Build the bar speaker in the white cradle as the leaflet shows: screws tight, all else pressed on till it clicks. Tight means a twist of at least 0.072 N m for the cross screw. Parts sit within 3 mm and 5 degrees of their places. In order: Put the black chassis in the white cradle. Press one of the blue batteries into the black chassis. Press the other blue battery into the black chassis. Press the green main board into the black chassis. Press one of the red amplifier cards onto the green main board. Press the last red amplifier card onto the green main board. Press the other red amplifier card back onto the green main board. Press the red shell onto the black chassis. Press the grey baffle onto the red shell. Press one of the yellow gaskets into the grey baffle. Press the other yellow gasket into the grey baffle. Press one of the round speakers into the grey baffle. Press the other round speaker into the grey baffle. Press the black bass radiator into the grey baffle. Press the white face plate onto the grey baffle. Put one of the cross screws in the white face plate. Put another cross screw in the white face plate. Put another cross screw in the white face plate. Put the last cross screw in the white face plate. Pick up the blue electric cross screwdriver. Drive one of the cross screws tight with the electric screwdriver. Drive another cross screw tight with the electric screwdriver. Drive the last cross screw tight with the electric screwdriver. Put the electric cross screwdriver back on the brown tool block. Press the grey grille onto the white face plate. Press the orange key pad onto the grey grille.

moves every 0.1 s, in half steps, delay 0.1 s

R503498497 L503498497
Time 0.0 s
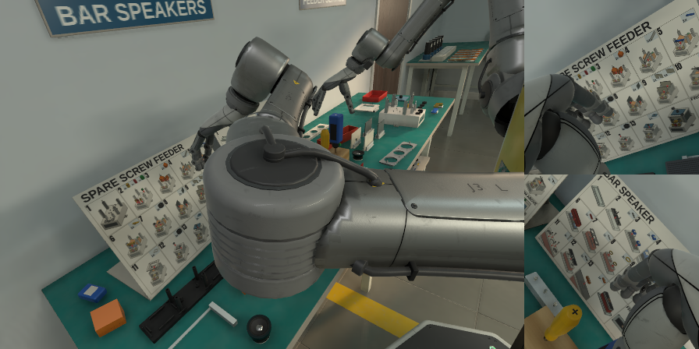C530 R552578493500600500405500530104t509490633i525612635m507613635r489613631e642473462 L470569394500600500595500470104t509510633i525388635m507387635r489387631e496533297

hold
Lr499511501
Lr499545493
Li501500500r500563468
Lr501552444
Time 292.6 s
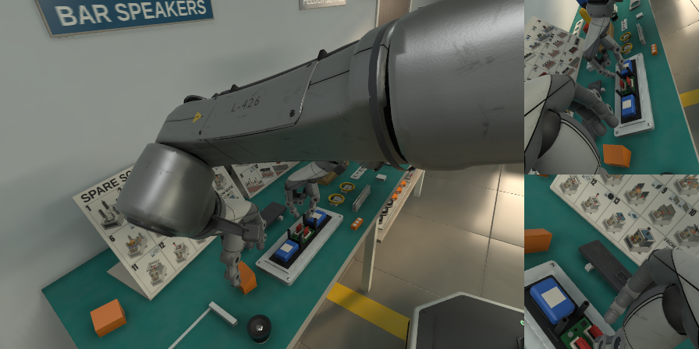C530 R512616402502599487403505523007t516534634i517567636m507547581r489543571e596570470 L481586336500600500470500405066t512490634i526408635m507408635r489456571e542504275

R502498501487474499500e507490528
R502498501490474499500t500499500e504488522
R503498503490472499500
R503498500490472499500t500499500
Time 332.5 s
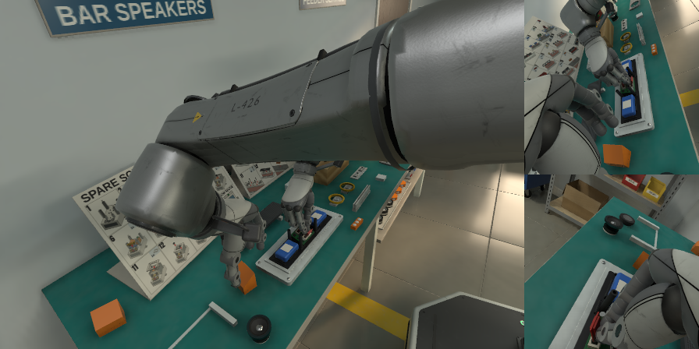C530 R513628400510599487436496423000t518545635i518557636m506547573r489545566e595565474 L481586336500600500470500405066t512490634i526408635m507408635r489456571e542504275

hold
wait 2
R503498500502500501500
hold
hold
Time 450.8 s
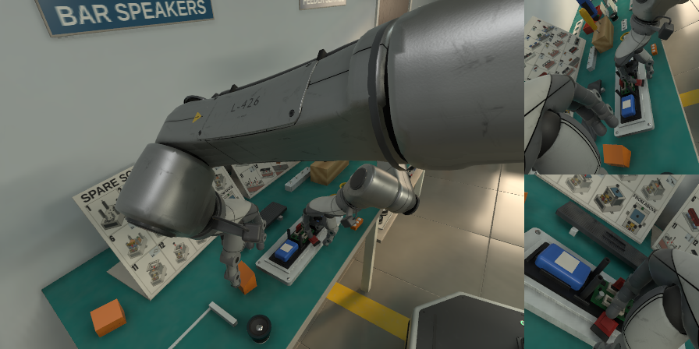C530 R520631393494600505425493566017t515527634i517574635m507547580r489544572e586562450 L481586336500600500470500405066t512490634i526408635m507408635r489456571e541504275

R504502498
R506502500
R507502498
R507502498
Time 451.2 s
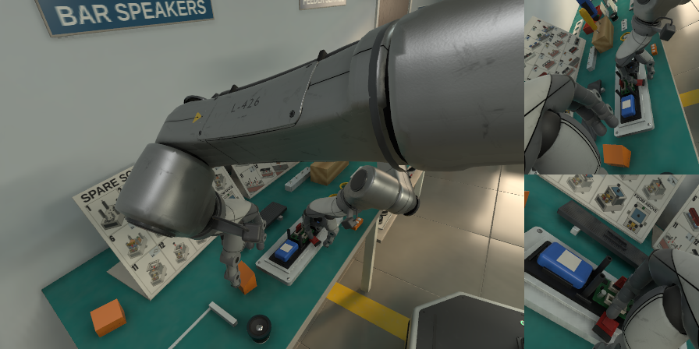C530 R521632393494600505425493566017t515527634i516574635m507547580r489544572e586563449 L481586335500600500470500405066t512490634i526408635m507408635r489456571e541504275

R505502497
R504500498
R504500498
R505502497
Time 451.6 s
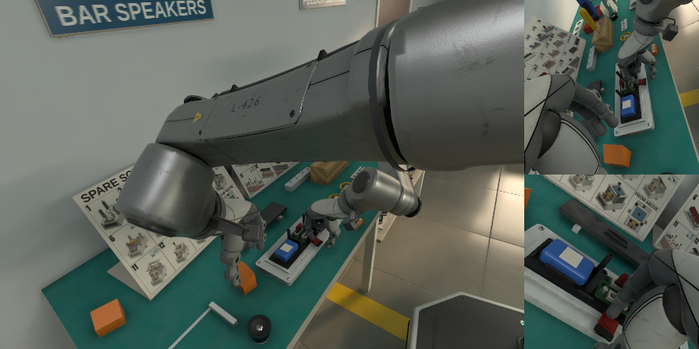C530 R521632392494600505425493566017t515527634i516574635m507547580r489544572e586563449 L481586336500600500470500405066t512490634i526408635m507408635r489456571e541504275

R505502497
hold
Ri501497500
hold
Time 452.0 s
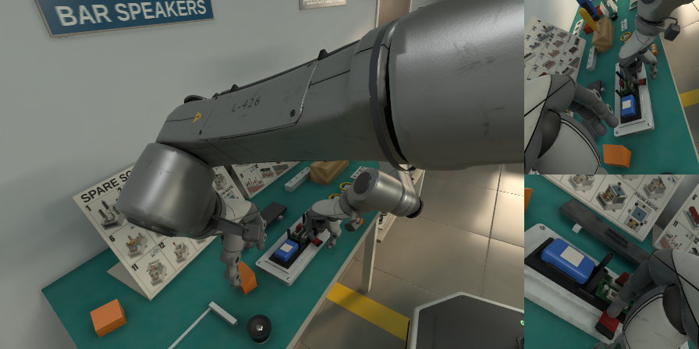C530 R522632392494600505425492566018t515527634i516576636m507547580r489544572e586563449 L481586336500600500470500405066t512490634i526408635m507408635r489456571e541504275

Ri501496500
hold
R506502500i500495500
R507502498
R508504497
R508504497500500497500i501494499
R508506497i501493499
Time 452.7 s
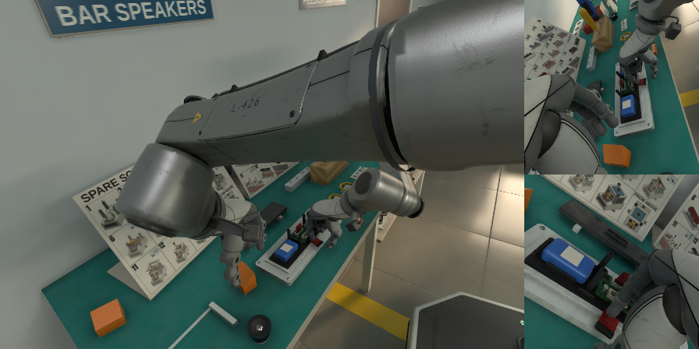C530 R522632391494600505425492566019t515527634i516577636m507547580r489544572e586564449 L481586336500600500470500405066t512490634i526408635m507408635r489456571e541504275

R508506497i501493499
R508506497
R506502500i500501500
R507500498i499503500
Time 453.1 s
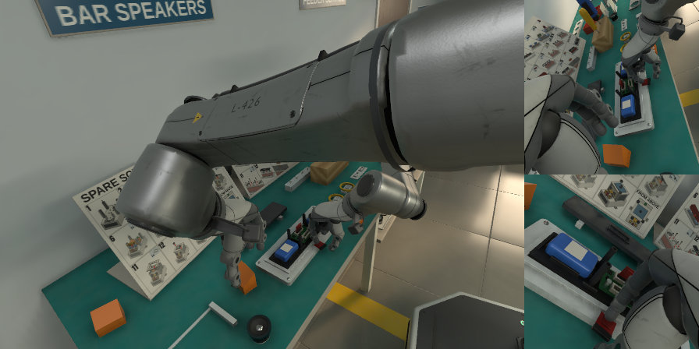C530 R524633391495600505425493566015t515527634i517569635m507547580r489544572e586564448 L481586335501600500470500405066t512490634i526408635m507408635r489456571e541504275

R507500498i499504500
hold
Ri499503500
hold
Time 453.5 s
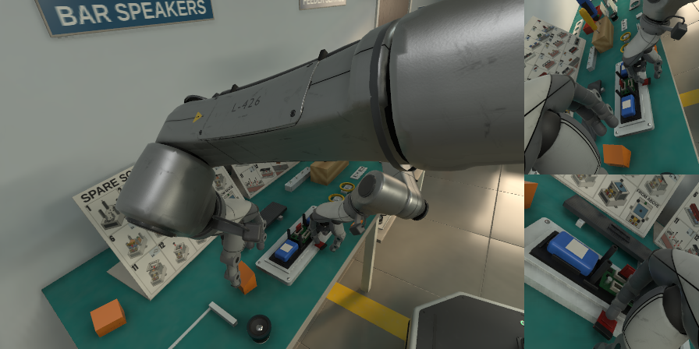C530 R524634390495600505425493566016t515527634i516572635m507547580r489544572e586565448 L481586335500600500470500405066t512490634i526408635m507408635r489456571e541504275

hold
hold
Ri500502501
hold
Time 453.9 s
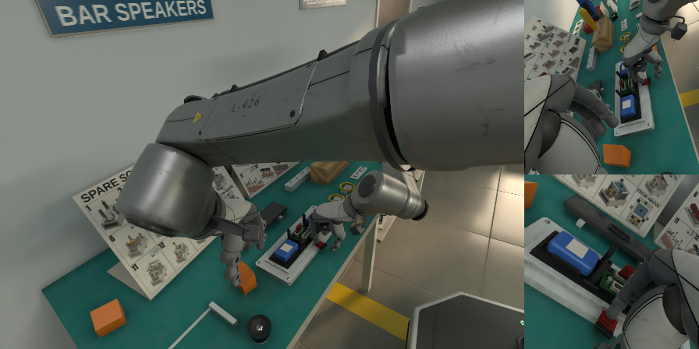C530 R524634390495600505425493566017t515527634i516573635m507547580r489544572e586565448 L481586335500600500470500405066t512490634i526408635m507408635r489456571e541504275

Ri500502501
R503498500
R503496500
hold
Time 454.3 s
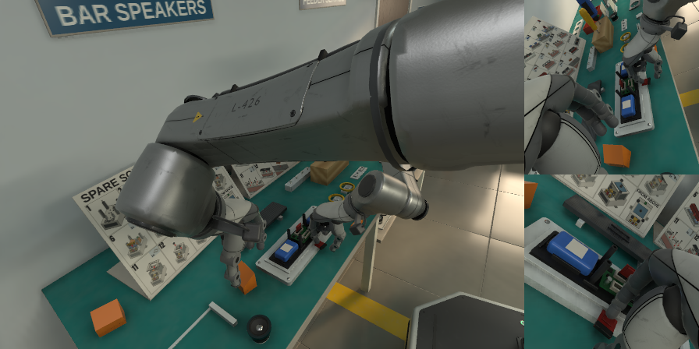C530 R524633390495600505425493566018t515527634i516575636m507547580r489544572e586565448 L481586336501600500470500405066t512490634i526408635m507408635r489456571e541504275

R502496501
Ri500500499
R504494501i500499499
R504494501
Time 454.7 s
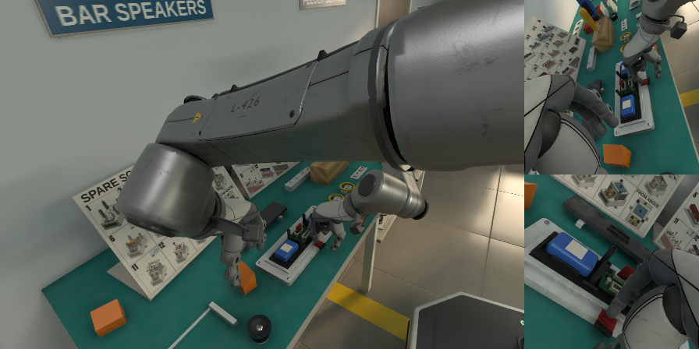C530 R524633390495600505425493566017t515527634i516574635m507547580r489544572e586564448 L481586336500600500470500405066t512490634i526408635m507408635r489456571e541504275

R503494500
hold
R502496501
R502494501
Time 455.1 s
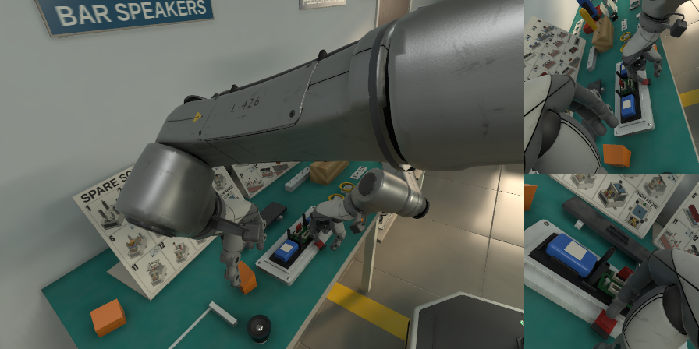C530 R524632390495600505425493566017t515527634i516574635m507547580r489544572e586564448 L481586335500600500470500405066t512490634i526408635m507408635r489456571e541504275

hold
R504496501
R504496501
R503494500
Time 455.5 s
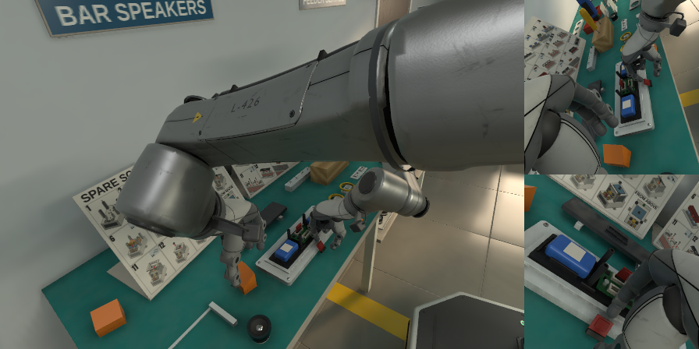C530 R524632390495600505425493566017t515527634i516574635m507547580r489544572e586564449 L481586336500600500470500405066t512490634i526408635m507408635r489456571e541504275

R502494501
R502494501
hold
hold
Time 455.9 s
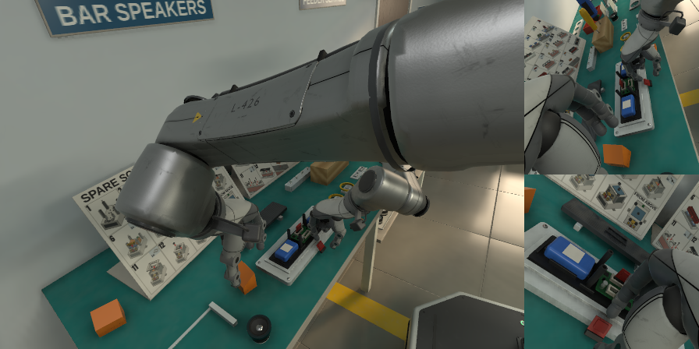C530 R524631390495600505425493566017t515527634i516574635m507547580r489544572e586564449 L481586336500600500470500405066t512490634i526408635m507408635r489456571e541504275

hold
R502498501t501502500i500498500
R499500504t501505500i500495500
R498500506t501509500i500492500
R498500506t500504499i500496499r500500499
R499498504t501515495i502485495m500500497r500500497
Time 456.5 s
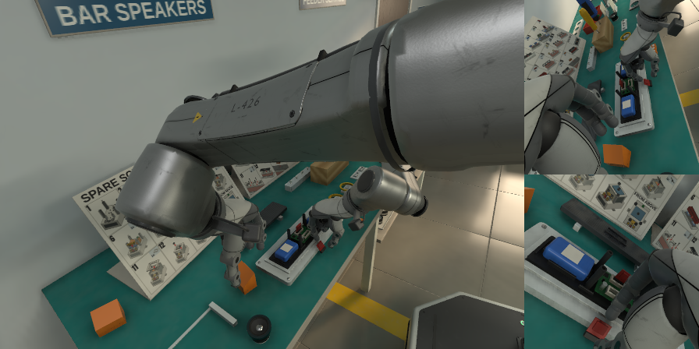C530 R524631391495600505425493566008t516534634i517568635m507547580r489544572e586564449 L481586336500600500470500405066t512490634i526408635m507408635r489456571e541504275

R499500504t500499501i500499501m500499500r501500500
R497500503t499498502i499502502m500500501r500500501
R496500505t499496503i499504503
R498498506t501510497i502489496m500500499r500500499
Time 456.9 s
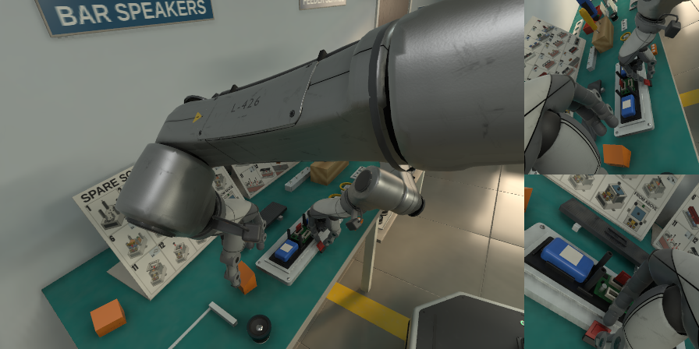C530 R522632392495600505425493566005t516535634i517565635m507547580r489544571e586564449 L481586336500600500470500405066t512490634i526408635m507408635r489456571e541504275

R499498504t500501500i500499500m499500500r500500501
R500498503m499500500
Rm500500501r500500501
R503500500
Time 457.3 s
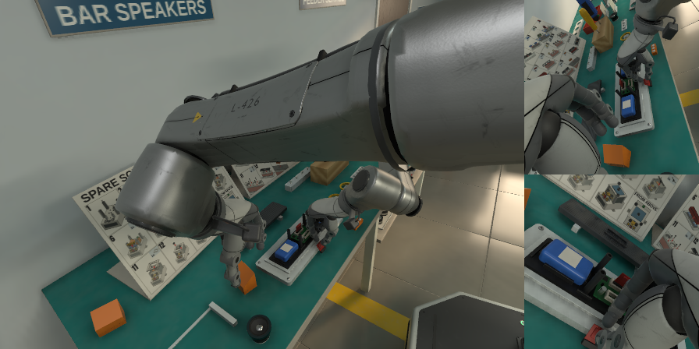C530 R522632392495600505425493566002t516537634i517563635m506547580r489544572e586563449 L481586336500600500470500405066t512490634i526408635m507408635r489456571e541504275

R503502500
R502504501e498496496
hold
R503502500
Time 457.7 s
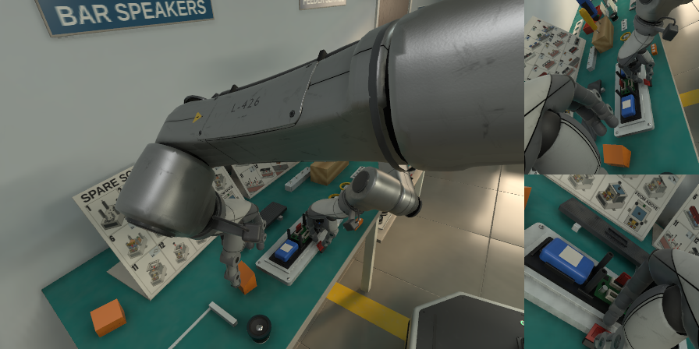C530 R522633392495600505425493566003t516536634i517564636m507547581r489544572e586563449 L481586335500600500470500405066t512490634i526408635m507408635r489456571e541504275

R503502500
R503502500
R503502500
R504502501
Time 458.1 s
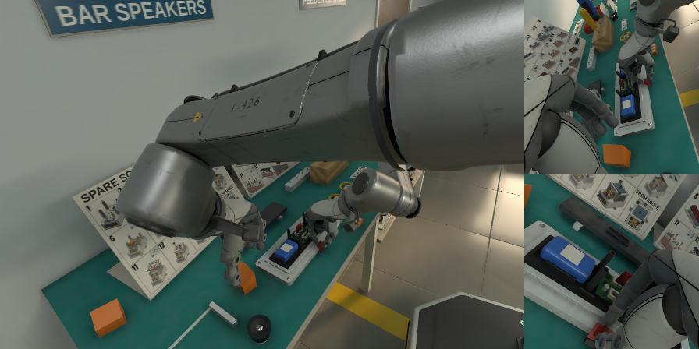C530 R522633392495600505425493566003t516536634i517564636m507547581r489544572e586564449 L481586336500600500470500405066t512490634i526408635m507408635r489456571e541504275

R504500501
R506498500
R507496498i500501500
R505496497
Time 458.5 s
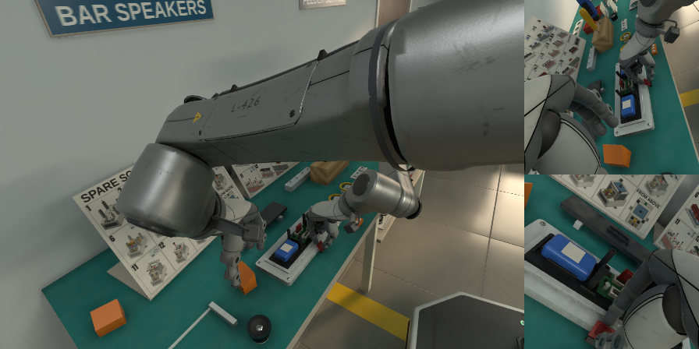C530 R522634392495600505425493566003t516536634i517564636m507547581r489544572e586564449 L481586336500600500470500405066t512490634i526408635m507408635r489456571e541504275

R505496497
R505496497
R507496498
R507498498
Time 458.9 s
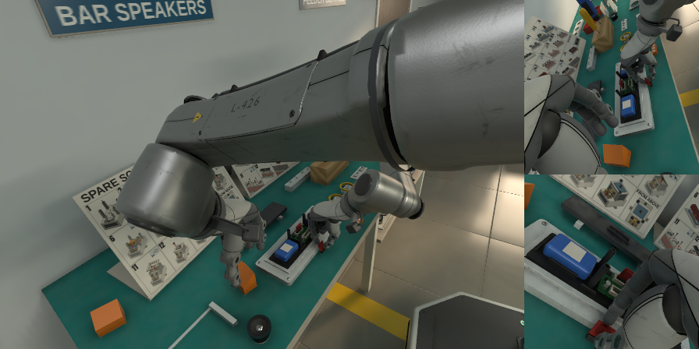C530 R523633391495600505425493566003t516536634i517564636m507547581r489544572e586564449 L481586336500600500470500405066t512490634i526408635m507408635r489456571e541504275

R507498498
R505498497
R505498497
R505500497
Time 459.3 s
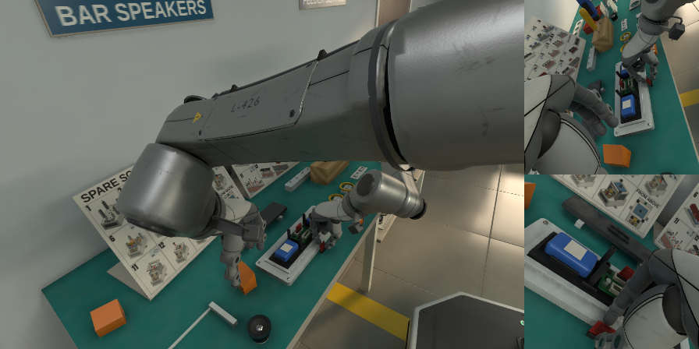C530 R524633391495600505425493566003t516536634i517564636m507547581r489544572e586564448 L481586336500600500470500405066t512490634i526408635m507408635r489456571e541504275

R507500498
hold
hold
hold
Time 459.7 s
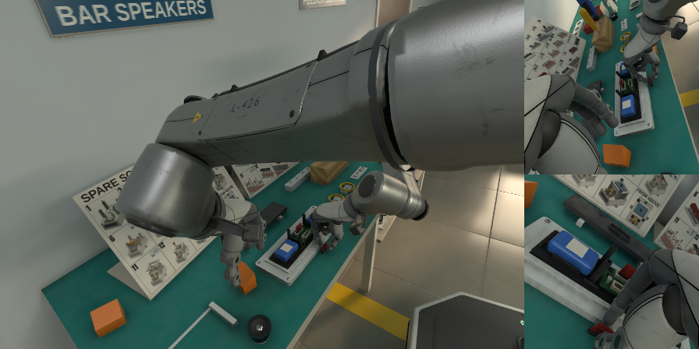C530 R524634390495600505425493566003t516536634i517564636m507547581r489544572e586565448 L481586336500600500470500405066t512490634i526408635m507408635r489456571e541504275

hold
hold
hold
hold
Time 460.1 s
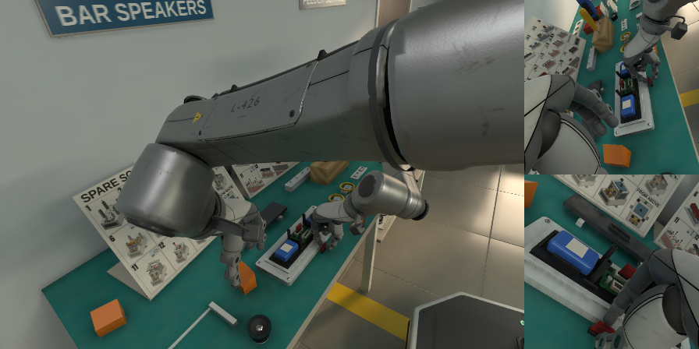C530 R524634390495600505425493566003t516536634i517564636m507547581r489544572e586565448 L481586336500600500470500405066t512490634i526408635m507408635r489456571e541504275

hold
R502498501
R500500503498500499500
hold
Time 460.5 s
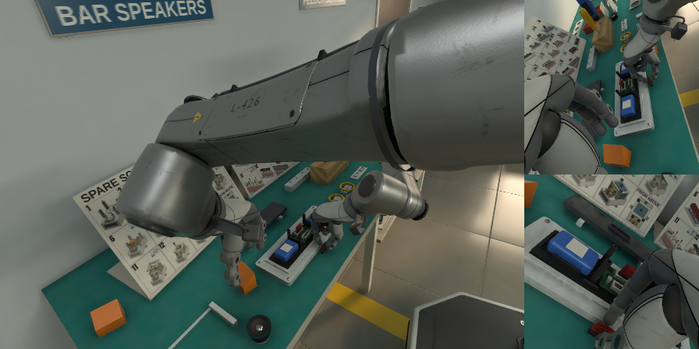C530 R524634390496600505425494566003t516536634i517564636m507547581r489544572e587565448 L481586336500600500470500405066t512490634i526408635m507408635r489456571e541504275

R500500503498500499500
R500500503497500497500
hold
hold
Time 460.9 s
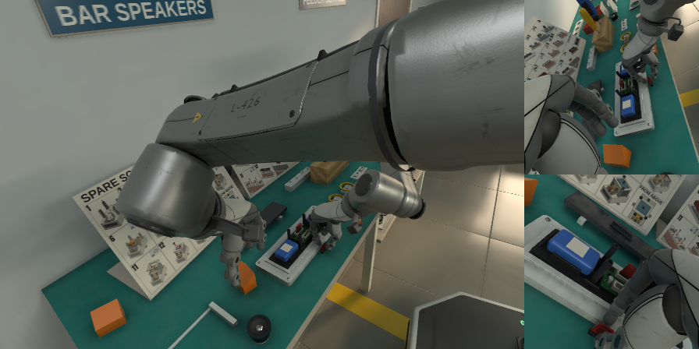C530 R524634391497600503425496566003t516536634i517564635m507547581r489544572e587565449 L481586336500600500470500405066t512490634i526408635m507408635r489456571e541504275

hold
Rt500504500i500497500
Rt501505500i501495500
Rt501505500i501495500
Rt501505500i501494500
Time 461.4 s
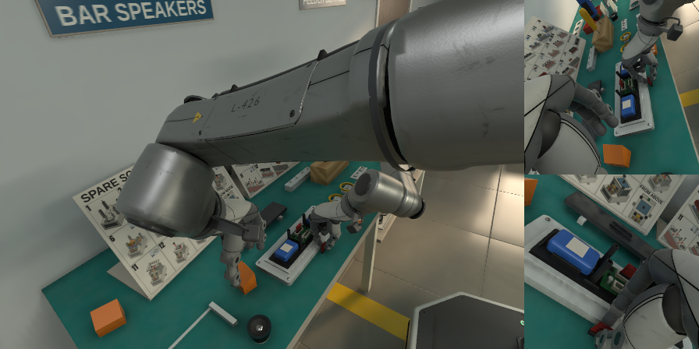C530 R524634391497600503425496566000t517540635i518561636m507547581r489544572e587565449 L481586336500600500470500405066t512490634i526408635m507408635r489456571e541504275

Rt500501499i500498499
Rt500504498i500495498m500500498r500500498
R502500501m500500496r500500497
Rt501506499i501495499r500500497
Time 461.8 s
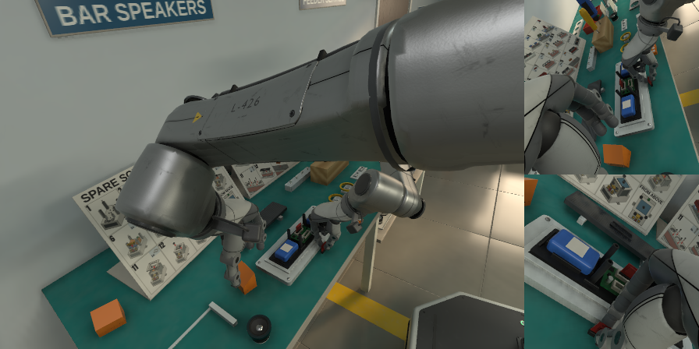C530 R524634391497600503425496566000t517541634i517559636m507547579r489544570e587565449 L481586336500600500470500405066t512490634i526408635m507408635r489456571e541504275

Rm500500497r500500497
Rm500500497r500500497
hold
R503498500
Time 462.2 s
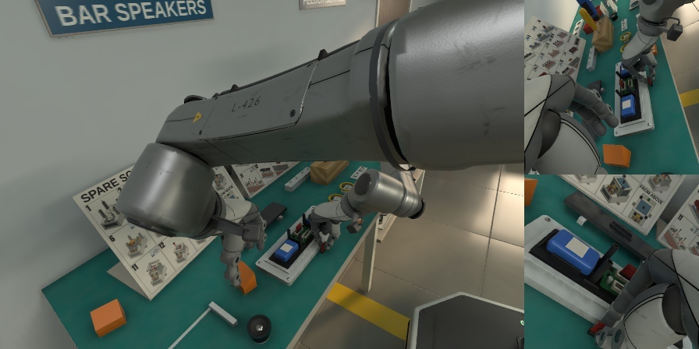C530 R524634391497600503425496566000t517541635i518559636m507547574r489544566e587565449 L481586336500600500470500405066t512490634i526408635m507408635r489456571e541504275

R503492500
R502486501e494488500
R502480501e490476502
R503476500e489472501
R503474500e489470501
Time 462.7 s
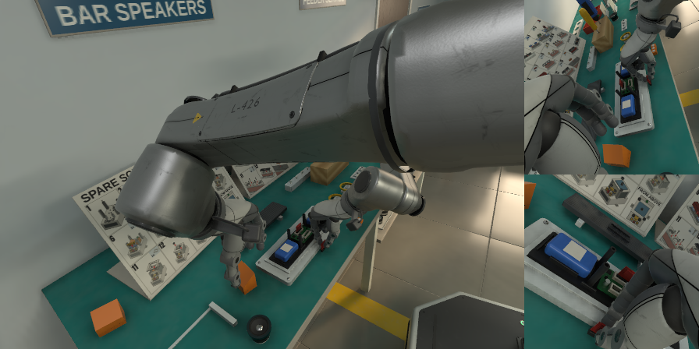C530 R524631391497600503425496566000t517541635i518560636m507547574r489544566e585561450 L481586336501600500470500405066t512490634i526408635m507408635r489456571e542504275

R502472501e492472501
R502472501e493478502
R498474506
R492482512
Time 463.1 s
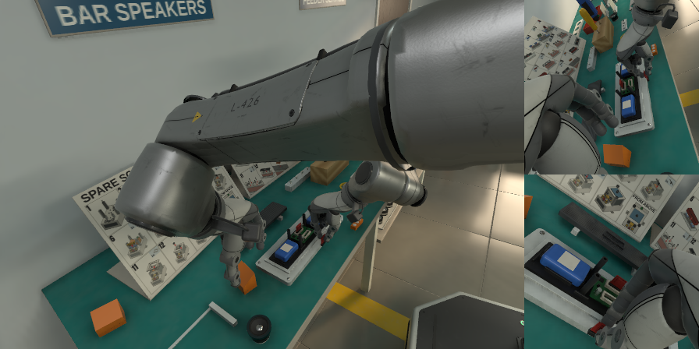C530 R524626391497600503425496566000t517541635i518560636m507547574r489544566e583556451 L481586336501600500470500405066t512490634i526408635m507408635r489456571e542504275

R485488517
R484494518
R483496517
R483498517
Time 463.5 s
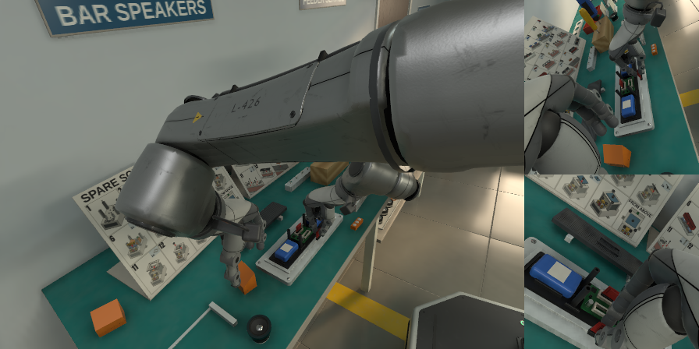C530 R519624395498600503425496566000t517541635i518560636m507547574r489544566e583555452 L481586336500600500470500405066t512490634i526408635m507408635r489456571e542504275

R484498518
R483498520
R484496518
R485496517
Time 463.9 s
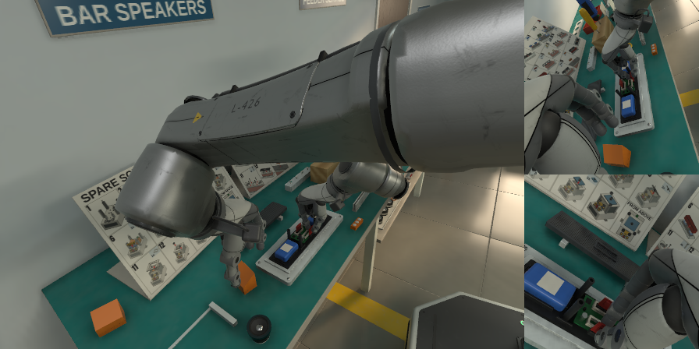C530 R516624398498600503425496566000t517541635i518560636m507547574r489544566e583554453 L481586336500600500470500405066t512490634i526408635m507408635r489456571e542504275

R489500512e498494499
R495504506
R499502504
hold
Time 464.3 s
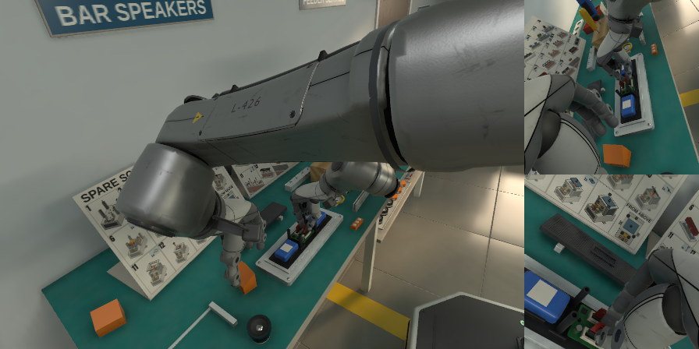C530 R513625400498600503425496566000t517541635i518560636m507547574r489544566e583553453 L481586336500600500470500405066t512490634i526408635m507408635r489456571e542504275

hold
hold
R503500500499500502500
R506500500500500503500
R506498500502498504500
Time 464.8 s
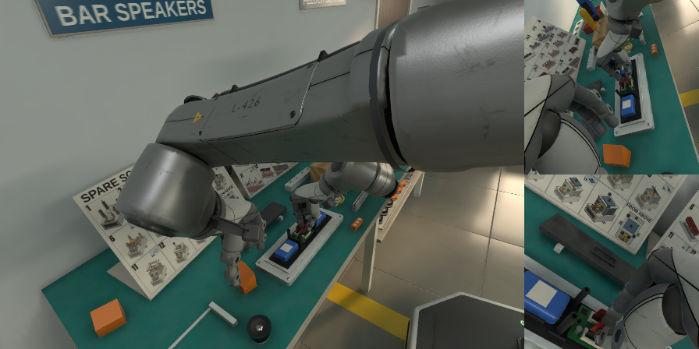C530 R513625400497600503425496566000t517541635i518560636m507547574r489544566e583554454 L481586335500600500470500405066t512490634i526408635m507408635r489456571e542504275

R504498498
R504500498500498503500
R506500500500498503500
R504498501500498503500
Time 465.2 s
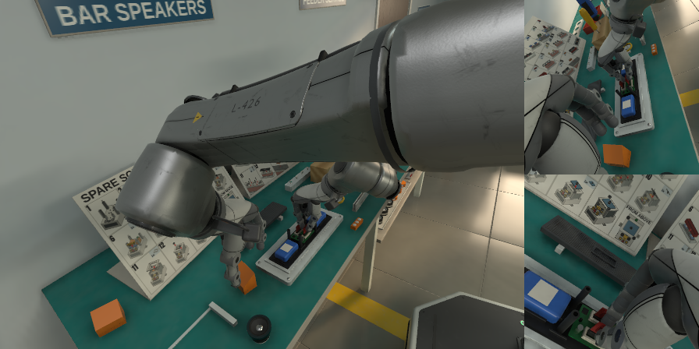C530 R514625400494600504424494565000t517541635i518560636m507547574r489544566e584554454 L481586335500600500470500405066t512490634i526408635m507408635r489456571e542504275

R503500500
hold
R503500500
R504500501
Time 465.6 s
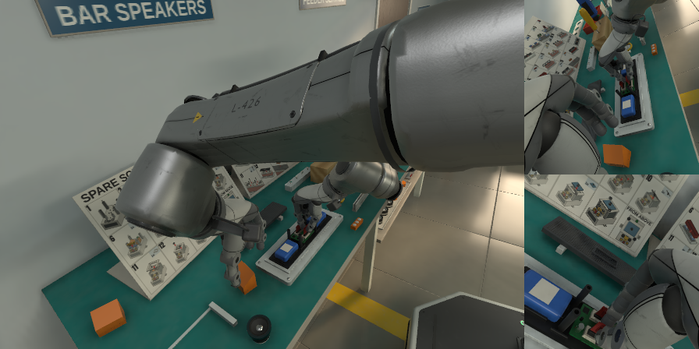C530 R514626400494600504424493564000t517541635i518560636m507547574r489544566e584554454 L481586336500600500470500405066t512490634i526408635m507408635r489456571e542504275

R504502501
hold
hold
hold
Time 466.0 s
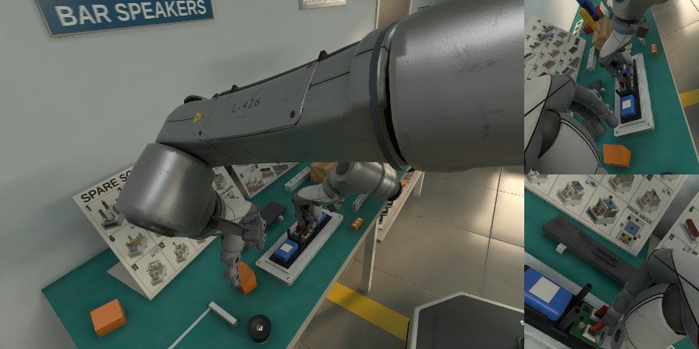C530 R514626400494600504424493565000t517541635i518560636m507547574r489544566e584555454 L481586336500600500470500405066t512490634i526408635m507408635r489456571e542504275

Rt501509497i501491497m500500499r500501499
R503500500t501511496i502489496m500500497r500501497
R503502500t501511496i502488496m500500497
Rt501511497m500500497r500501497
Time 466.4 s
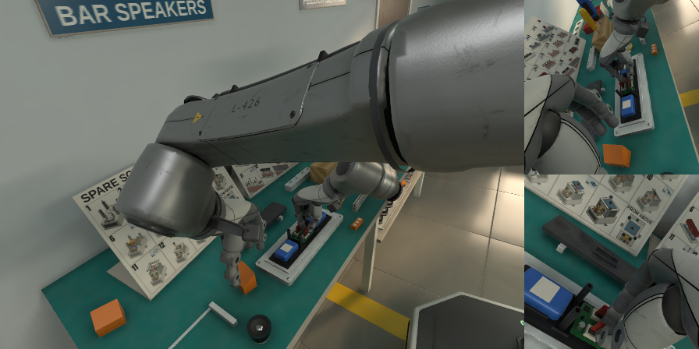C530 R514627400494600504424493565000t517542634i518559636m507547572r489545564e584555454 L481586336500600500470500405066t512490634i526408635m507408635r489456571e542504275

R502500501t501511497m500500497
R502500501
R503500500t501511496m500501498r500501498
R503502500
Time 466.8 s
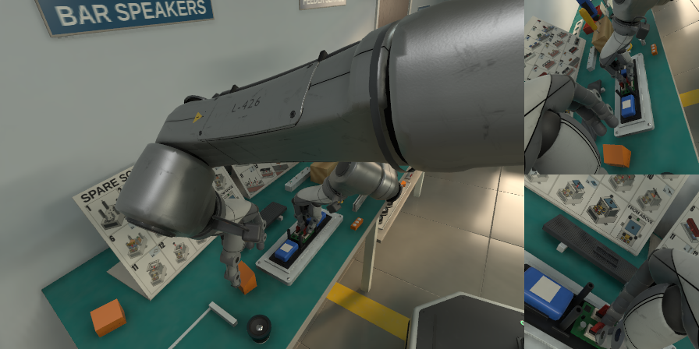C530 R514627399494600504424493565000t517542635i518559636m507548569r489546561e584555454 L481586336500600500470500405066t512490634i526408635m507408635r489456571e542504275

hold
R502502501
hold
R503502500
hold
R503502500
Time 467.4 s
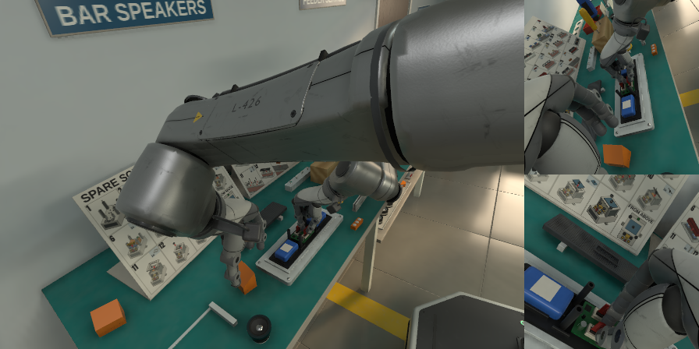C530 R514627400494600504424493565000t517542635i518559636m507548568r489546561e584555454 L481586336500600500470500405066t512490634i526408635m507408635r489456571e542504275

hold
Rt501511497
Rt501510497i502490496
R503500500t500508498i501491497
Rt501507498i501492497r500500501
R503498500t501507498m500500501
Rt500506498i501493498m500500502r500499502
R503498500t500506498r500499502
Rt500505498m500499502r500499502
Rt500505499m500499502
Rt500505499i501493498r500500501
Rt500505499i501494498m500500502r500500501
R503496500t500504499r500500502
Rt500504499i501495498m500500502
R502496501t500504499r500499502
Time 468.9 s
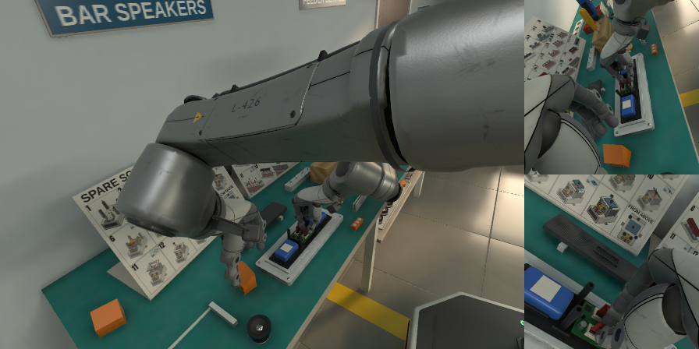C530 R514627400494600504424493565000t517541635i518560636m507547573r489545565e584555454 L481586336500600500470500405066t512490634i526408635m507408635r489456571e542504275

R502494501t500504499m500500502
Rt500504499i500496499r500499502
R503494500t500504499
R503494500t500504499m500500501
Rt500504499
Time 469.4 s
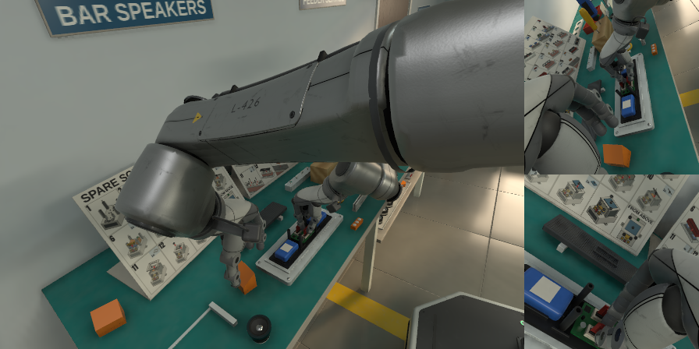C530 R514627400494600504424493564000t517541635i517560636m507547575r489544567e584555454 L481586336501600500470500405066t512490634i526408635m507408635r489456571e542504275

Rm500500501
Rt500504499
Rt500504499
Rt500504499r500500501
R503498500t500504499
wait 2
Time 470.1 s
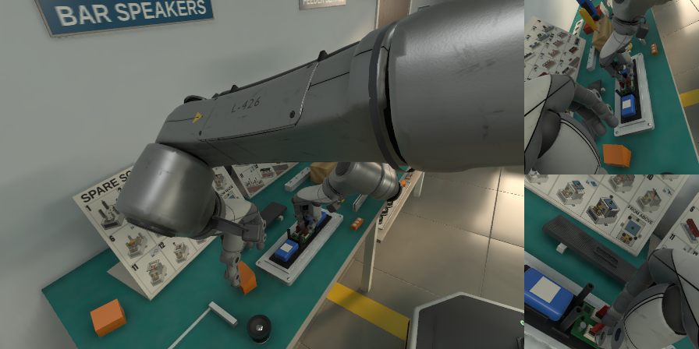C530 R514627400494600504424493565000t517541635i517560636m507547576r489544568e584555454 L481586336500600500470500405066t512490634i526408635m507408635r489456571e542504275

hold
Rt500502499i500498499
Rt500499500i500501500
hold
Ri500501500
Rt500499500i500501500
Ri500502500
Rt500497500i500503500
Rt500499500i500501500m500500502r500500501
